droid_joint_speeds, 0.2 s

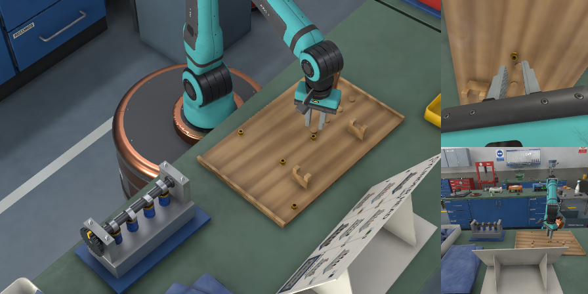R joints 31 -5 108 0 76 -126, 525 -278 74, 0 0 -100, -100 -9 0, 25. Camera 888 -1549 1533, -29 57 -77, 90 43 -2

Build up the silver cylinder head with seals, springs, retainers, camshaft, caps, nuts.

[0.00, 0.00, 0.00, 0.00, 0.00, 0.00, 0.77]
